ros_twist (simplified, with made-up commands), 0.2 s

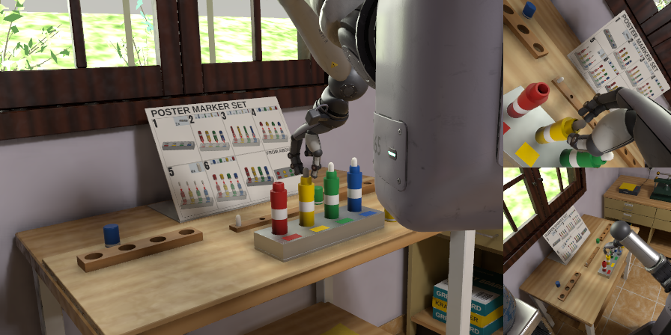R 122 -556 156, 0 -4 -100, 58 -81 3, 28, tips 12 19 104, 20 59 105, 5 60 106, -9 34 55. Base. Camera 231 371 365, 0 -98 -21, -100 1 -4

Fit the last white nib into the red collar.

twist: {linear: {x: 0.010, y: -0.008, z: 0.083}, angular: {x: 0.00, y: 0.00, z: 0.00}}
gripper: {position: 0.028}
thumb: {thumb_x: 0.000, thumb_y: 0.000, thumb_z: 0.000}
index: {index_x: 0.000, index_y: 0.000, index_z: 0.000}
middle: {middle_x: 0.000, middle_y: 0.000, middle_z: 0.000}
ring: {ring_x: 0.000, ring_y: 0.000, ring_z: 0.000}
cmd_vel: {linear: {x: 0.000, y: 0.000}, angular: {z: 0.00}}
